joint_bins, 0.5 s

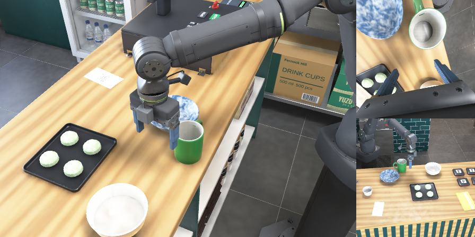R joints 9 39 65 0 76 -44, 634 -99 114, 0 0 -100, -57 82 0, 94. Camera 791 495 729, -25 -69 -67, -94 35 -1

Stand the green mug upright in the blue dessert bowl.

133 101 158 128 126 123 254
